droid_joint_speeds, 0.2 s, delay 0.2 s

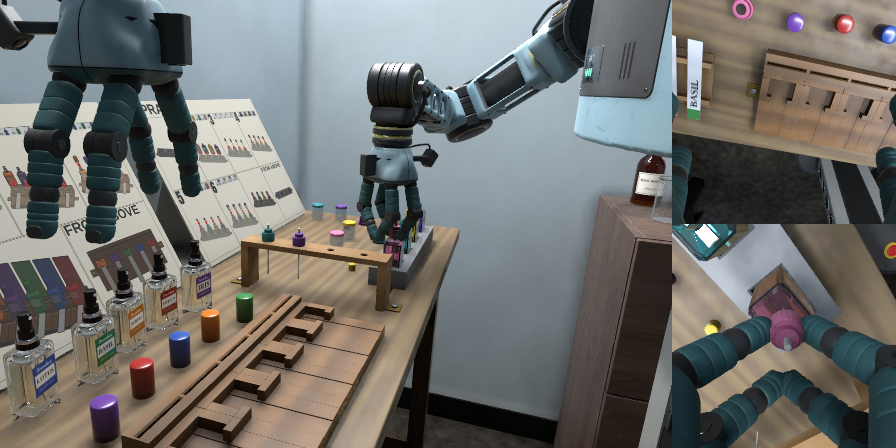R joints 43 45 -61 126 -120 101 118, 358 -141 85, 0 1 -100, -65 76 1, 11, tips 18 -12 130, 19 15 131, -19 4 130, -19 -5 130. L joints 88 50 -80 83 -93 98 -56, 538 284 220, 0 0 -100, 0 -100 0, 112, tips 19 66 131, 19 -66 131, -19 -66 131, -19 66 131. Torso joints 695. Base. Camera 349 613 301, 11 -96 -27, -99 -13 4

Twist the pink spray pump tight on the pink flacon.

[-0.06, -0.01, 0.08, -0.02, -0.03, 0.04, 0.43, 1.00, 0.000, 0.000, 0.000, 0.000, 0.000, 0.000, 0.000, 0.000, 0.000, 0.000, 0.000, 0.000, 0.00, 0.00, 0.00, 0.00, 0.00, 0.00, 0.00, 0.00, 0.000, 0.000, 0.000, 0.000, 0.000, 0.000, 0.000, 0.000, 0.000, 0.000, 0.000, 0.000, 0.000, 0.000, 0.000, 0.00]
